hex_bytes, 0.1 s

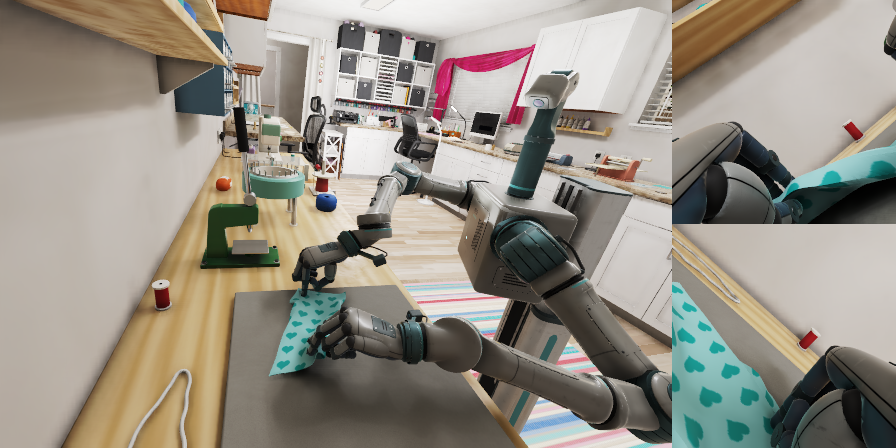R -25 409 578, -28 96 -10, -90 -30 -32, 0, tips 22 45 80, 18 50 119, 6 36 87, -8 31 78, -20 32 71. L 14 381 387, -74 67 1, 67 74 0, 0, tips 15 -42 123, 24 -59 122, 6 -55 125, -8 -29 71, -16 -30 62. Camera 431, 4 37 93, 99 -11 0

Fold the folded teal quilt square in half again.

800800800800800800FFE80080080080080080080080080080080080080080080080379F7D97C17FF801FF58008008008008008008008008008018047F3800800800
